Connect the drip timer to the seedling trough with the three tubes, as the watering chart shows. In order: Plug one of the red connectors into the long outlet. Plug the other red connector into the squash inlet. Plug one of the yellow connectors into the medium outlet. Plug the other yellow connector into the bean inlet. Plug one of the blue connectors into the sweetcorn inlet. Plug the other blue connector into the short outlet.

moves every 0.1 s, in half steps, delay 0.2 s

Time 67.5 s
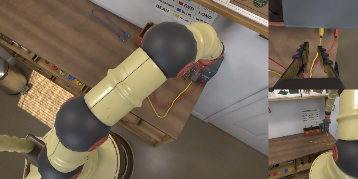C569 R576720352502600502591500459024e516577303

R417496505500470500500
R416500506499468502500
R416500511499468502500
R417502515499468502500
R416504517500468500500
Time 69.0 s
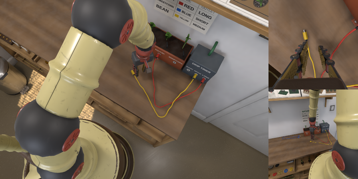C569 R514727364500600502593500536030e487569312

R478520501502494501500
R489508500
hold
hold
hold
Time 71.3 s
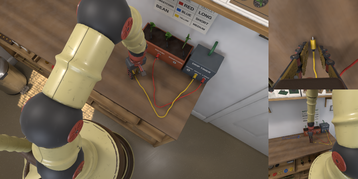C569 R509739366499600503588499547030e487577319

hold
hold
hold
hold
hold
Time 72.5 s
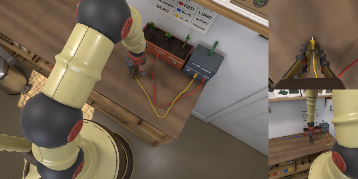C569 R509739366499600503589500546012e486577319

R502474521500532500500
R498480523500534500500
R497484521500534500500
R498486519500534500500
R501488518502534501500
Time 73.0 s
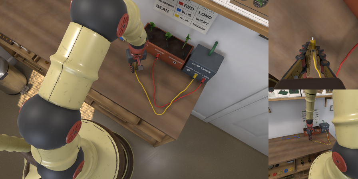C569 R509732371500600503597500523012e484573318

R503490519502534501500
R502490521500534500500
R504492521500534500500
R506496525500534500500
R507500527500534500500
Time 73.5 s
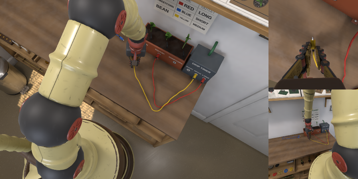C569 R509729378501600503599500489012e483574320

R511498529500534500500
R513496530502534501500
R517496536503532499500
R519498541501530498500
R521498542500520500500
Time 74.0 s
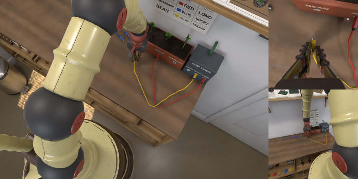C569 R511730385501600502592500461012e484577324

R522498538
R518496528
R513496515
R506494505503500499500
hold
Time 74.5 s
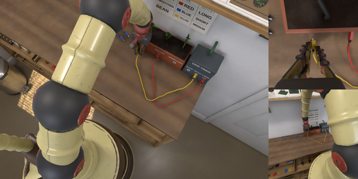C569 R516730395501600502586500448012e486582329

hold
hold
R501496498
R501494503
R500490504
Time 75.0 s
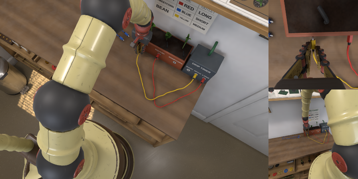C569 R517730396502600503586500448012e486582329

R502490505
R503494503
R505496502
hold
R504496502
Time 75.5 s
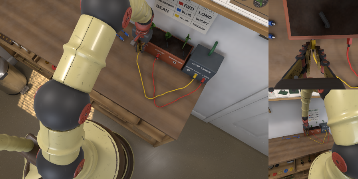C569 R517729398502600503586500448012e486583330

R505496504
R504496506
R503496508500500500500
R499496497
hold
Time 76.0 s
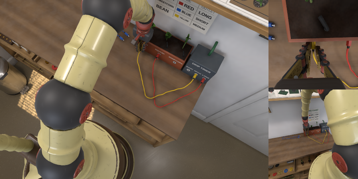C569 R518729399502600502586500448012e487583330

hold
R500496496
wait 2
R502492501
R504490506
R506490507
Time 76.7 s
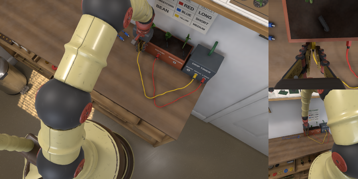C569 R518729399502600502586500448012e487583330

hold
hold
hold
R506492507
R507492510
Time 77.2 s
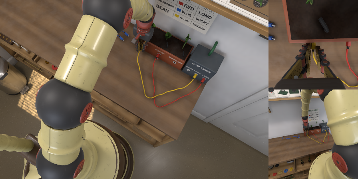C569 R518728399501600501586499448012e487584331

R507492510
hold
hold
R509490510
R510490511
hold
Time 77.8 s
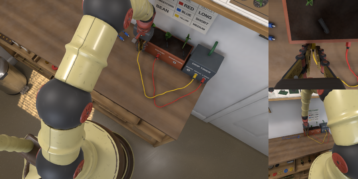C569 R518728399501600500586499448012e487584331

hold
hold
R507490508
hold
R509488510
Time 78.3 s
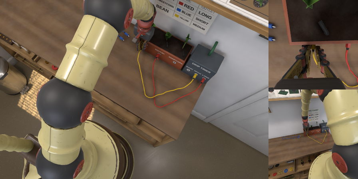C569 R519728400501600500586500448012e487584331

R509488515
hold
hold
R505494504
R501498498
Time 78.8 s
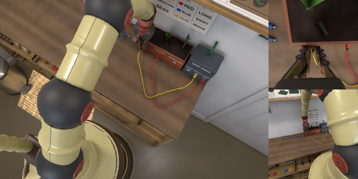C569 R519728400501600500586499448012e488585332

R501500498
hold
R501498498
hold
hold
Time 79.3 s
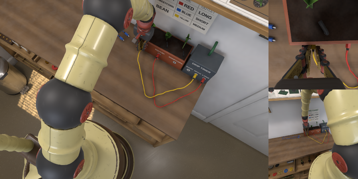C569 R519728400502600502586500448012e487584331

R500498496
R499500493
hold
hold
hold
hold
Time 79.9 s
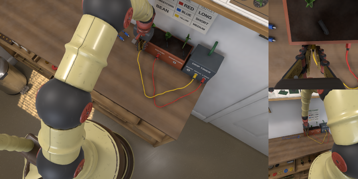C569 R519728400502600503586500448012e487583330

hold
R499498493499500502514
R499498493499500502512
hold
hold
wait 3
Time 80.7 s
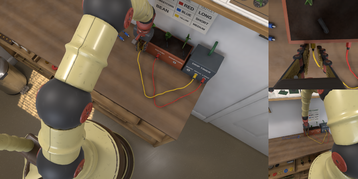C569 R519729399501600502586500448025e487583330

hold
hold
R497480492501500498500
R490466487499502497500
R477454483501510498500
